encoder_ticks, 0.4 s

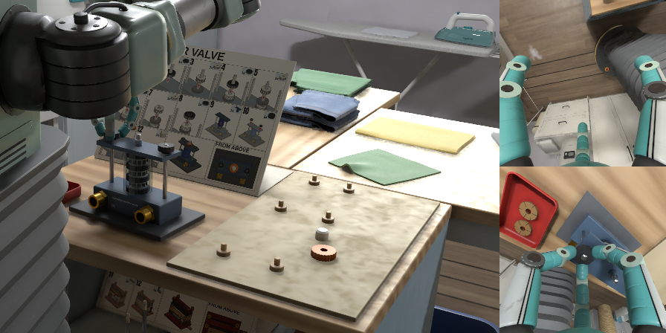R joints 101 20 -107 86 -106 93 -41, 538 -79 1016, 0 0 -100, -22 -97 0, 22, tips 0 -19 146, 17 13 146, -15 7 145. L joints 113 59 -83 124 -113 131 -69, 359 276 1176, 0 0 -100, 0 -100 0, 142, tips 0 82 147, 71 -41 147, -71 -41 147. Torso joints 421. Base. Camera -762 -519 1429, 94 12 -33, 15 -99 7
3202,2271,829,3030,844,3105,1581,22,0,-19,146,17,13,146,-15,7,145,3334,2718,1098,3463,765,3544,1267,142,0,82,147,71,-41,147,-71,-41,147,421,0,0,2048

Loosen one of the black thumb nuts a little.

3225,2261,789,3018,889,3065,950,7,0,1,136,-4,-13,128,11,2,130,3333,2719,1096,3460,763,3543,1264,142,0,82,147,71,-41,147,-71,-41,147,421,0,0,2048
